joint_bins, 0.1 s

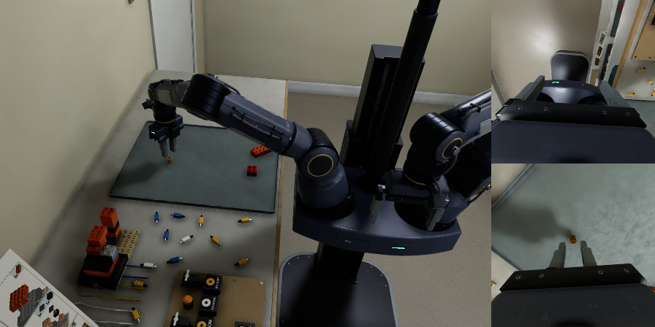R joints 73 39 -62 83 50 65 -23, -99 -661 56, 0 0 -100, -88 47 0, 28. L joints -42 20 10 100 -16 77 58, 308 -21 264, 0 0 -100, 0 -100 0, 110. Torso joints 480. Base. Camera 945 -304 906, -77 -7 -64, -12 99 4

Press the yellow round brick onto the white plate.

128 129 129 128 129 127 128 66 128 128 128 128 128 128 128 255 128 128 128 128
